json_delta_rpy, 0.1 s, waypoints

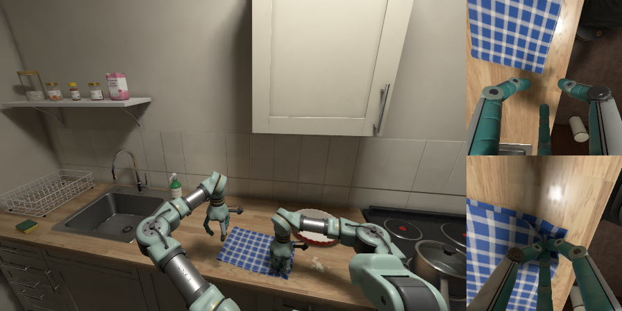R 464 159 24, 0 0 -100, -92 40 0, 0, tips 0 -5 148, 11 6 148, -5 4 148. L 459 415 161, 0 -1 -100, -80 -60 1, 50, tips 0 33 146, 28 -17 147, -28 -16 146. Camera -209 175 786, 90 23 -37, 23 -97 -3

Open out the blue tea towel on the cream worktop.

{"right": {"position": {"x": 63.0, "y": -5.5, "z": 60.0}, "rotation": {"roll": 6.8, "pitch": -4.0, "yaw": -1.0}, "grip": 0.07, "thumb": {"thumb_x": 0.0, "thumb_y": 16.9, "thumb_z": -9.8}, "index": {"index_x": -20.3, "index_y": -11.7, "index_z": -12.2}, "middle": {"middle_x": 18.7, "middle_y": -11.7, "middle_z": -13.4}}, "left": {"position": {"x": -2.8, "y": -31.5, "z": -10.0}, "thumb": {"thumb_x": 0.0, "thumb_y": 0.2, "thumb_z": 0.0}, "index": {"index_x": 0.5, "index_y": 0.0, "index_z": -0.8}, "middle": {"middle_x": -0.3, "middle_y": -0.3, "middle_z": 0.1}}}
